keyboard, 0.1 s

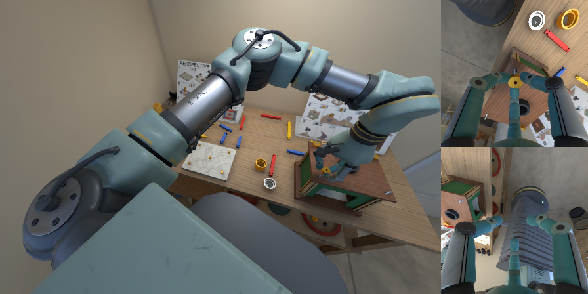R 527 278 -66, -24 96 17, -58 0 -82, 49, tips 0 -33 147, 28 16 147, -28 16 146. L 326 394 234, 0 100 0, -67 0 74, 19, tips 0 19 146, 15 -9 146, -15 -8 146. Base. Head 35 50. Camera 600, 0 77 64, 100 0 0

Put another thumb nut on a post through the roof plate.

L> a1 w1 x15 index 2 0 0
